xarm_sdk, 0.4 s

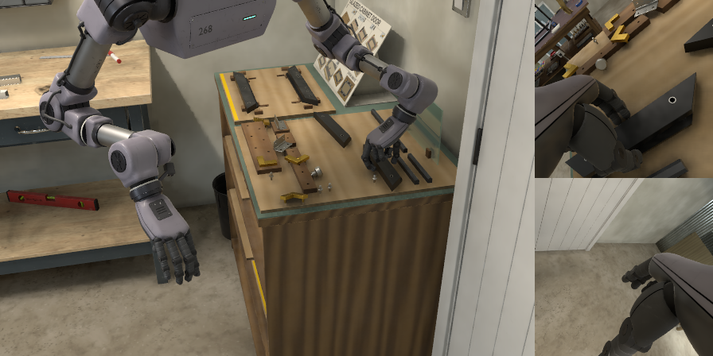R 257 -318 93, -1 -10 -100, 100 5 -2, 96, tips 15 -12 123, 26 105 124, 5 106 125, -16 106 122, -40 102 103. L 233 376 32, 6 10 -99, 52 85 12, 46, tips 15 -16 124, 23 -77 125, 5 -77 126, -11 -40 66, -27 -38 59. Base. Camera 1121 -799 843, -66 56 -51, 67 74 -4
right.set_servo_cartesian([256.9, -317.7, 93.2, -179.1, 5.6, 92.8])
right.set_gripper_position(850)
right.move_thumb(15.0, -12.0, 123.1)
right.move_index(25.9, 105.4, 124.4)
right.move_middle(5.0, 106.2, 125.3)
right.move_ring(-16.1, 106.2, 121.7)
right.move_little(-39.7, 102.0, 103.2)
left.set_servo_cartesian([233.4, 376.2, 31.7, 173.1, 0.0, 148.5])
left.set_gripper_position(404)
left.move_thumb(15.2, -16.1, 124.2)
left.move_index(23.2, -76.8, 125.5)
left.move_middle(5.0, -76.8, 125.5)
left.move_ring(-11.3, -39.9, 65.6)
left.move_little(-27.1, -37.7, 59.0)
base.move(0.0, 0.0, 0.0)

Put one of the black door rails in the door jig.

right.set_servo_cartesian([256.7, -317.7, 93.1, -179.1, 5.5, 92.8])
left.set_servo_cartesian([233.3, 376.0, 31.3, 173.0, 0.0, 148.4])
left.set_gripper_position(278)
left.move_thumb(15.3, -22.6, 124.2)
left.move_index(21.9, -68.5, 125.5)
left.move_middle(5.0, -67.6, 125.6)
left.move_ring(-11.4, -39.8, 65.6)
left.move_little(-27.5, -38.2, 58.4)
base.move(0.1, 0.1, 0.0)
